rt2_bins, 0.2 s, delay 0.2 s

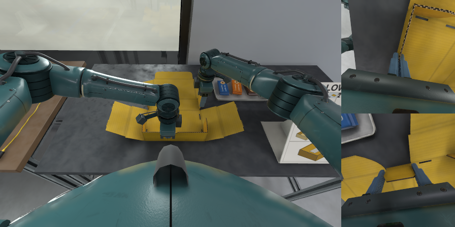R 606 -144 47, 2 0 -100, -100 1 -2, 65. L 403 10 59, 5 1 -100, 100 -1 5, 2. Base. Head 0 52. Camera 103 0 564, 62 0 -78, 0 -100 0

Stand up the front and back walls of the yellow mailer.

0 122 128 131 129 101 127 126 128 128 128 128 128 128 254 128 128 128 128 128
